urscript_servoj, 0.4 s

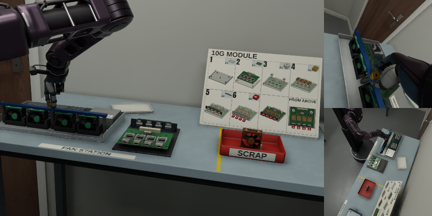R joints 108 42 -132 112 55 -30 56, 501 -101 96, 0 0 -100, 81 58 0, 19, tips 8 22 104, 21 53 105, 5 54 105, -8 36 47, -18 35 43. Torso joints 705. Base. Camera -508 -593 447, 94 12 -31, 14 -99 5
servoj([1.8793, 0.7404, -2.2954, 1.9621, 0.9680, -0.5213, 0.9824])
rq_move(195)
set_thumb([0.008, 0.022, 0.104])
set_index([0.021, 0.053, 0.105])
set_middle([0.005, 0.054, 0.105])
set_ring([-0.008, 0.036, 0.047])
set_little([-0.018, 0.035, 0.043])
set_torso([0.705])
set_base([0.000, 0.000, 0.0000])

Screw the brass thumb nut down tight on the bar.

servoj([1.7768, 0.7644, -2.1467, 2.0271, 0.8207, -0.7942, 1.2808])
rq_move(244)
set_thumb([0.019, 0.039, 0.099])
set_index([0.018, 0.042, 0.102])
set_middle([0.004, 0.043, 0.101])
set_ring([-0.009, 0.036, 0.047])
set_little([-0.018, 0.034, 0.044])
set_base([0.000, 0.000, -0.0002])
